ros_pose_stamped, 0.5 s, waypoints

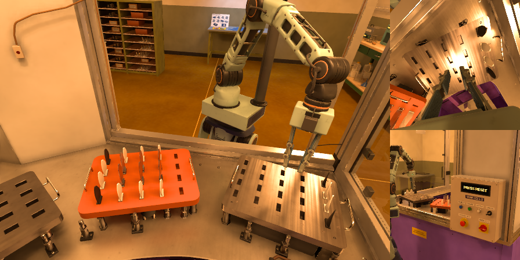R 351 447 200, 12 1 -99, -15 99 -1, 30. Base. Camera 946 520 637, -66 -52 -54, -63 77 3
pose: {position: {x: 0.3515, y: 0.4468, z: 0.2001}, orientation: {x: -0.074, y: 0.995, z: 0.001, w: 0.062}}
gripper: {position: 0.0300}
base: {forward: 0.0000, left: 0.0000, turn_left: 0.000}

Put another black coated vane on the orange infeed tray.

pose: {position: {x: 0.2571, y: 0.5424, z: 0.1824}, orientation: {x: -0.007, y: 0.998, z: -0.002, w: 0.060}}
base: {forward: -0.0001, left: -0.0001, turn_left: 0.000}
